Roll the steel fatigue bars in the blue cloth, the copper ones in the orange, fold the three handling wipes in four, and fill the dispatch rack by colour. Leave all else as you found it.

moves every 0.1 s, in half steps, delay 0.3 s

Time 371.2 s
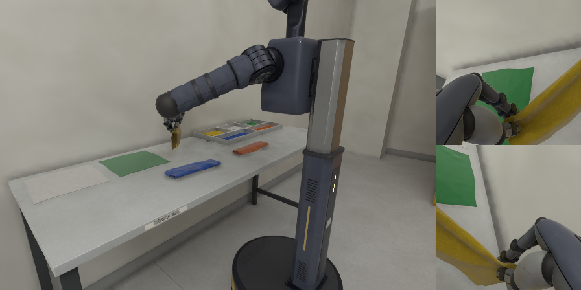C516 R440566595497600499401497483000t515536625i523549625m508550626r490543556l478542551e543504602 L442566545496600500599504489000t514464625i524449626m509449627r490457556l478459551e457525462

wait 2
R508504501 L510504500
R520510503 L520510500
R528514501500500503500 L527514500
R531516502 L530516500
R531516502 L530516500501500502500
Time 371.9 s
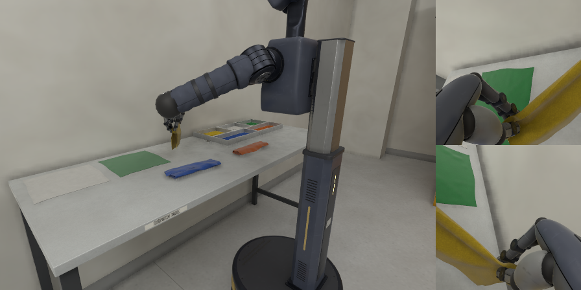C516 R441566595497600500401497483000t515536625i523549625m508550626r490543556l478542551e544504602 L442566545496600500599504489000t514464625i524449626m509449627r490457556l478459551e457526462

R528516501498500501500 L530516500e503506508
R527520503 L527520500500500503500
R527522503500500503500 L527522500500500503500
R528524501 L528524501500500503500
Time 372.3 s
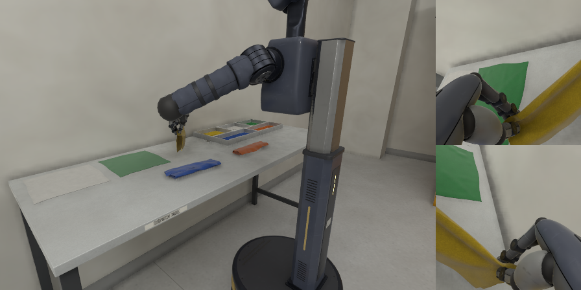C516 R447569595495600499402495483000t515536625i523549625m508550626r490543556l478542551e550505609 L448570545495600501599505489000t514464625i524449626m509449627r490457556l478459551e459528463

R528524501500500503500 L527524503500500503500
R527524503 L527526503501500504500
R526526501500498503500e518504514 L527526500
R524526499498498504500 L526524501500500503500
